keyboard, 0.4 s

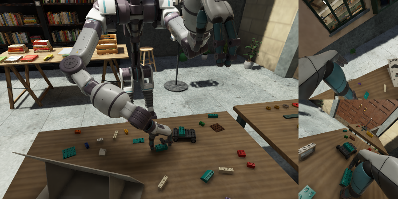R 60 697 682, 0 100 0, 96 0 27, 51, tips 22 9 153, 21 107 155, 8 54 92. L 176 152 521, 0 100 0, -27 0 96, 119, tips 21 14 152, 30 -130 154, 6 -130 154. Base. Camera 723, 0 52 86, 100 1 0

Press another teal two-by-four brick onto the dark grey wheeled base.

R> f3 thumb 0 1 0
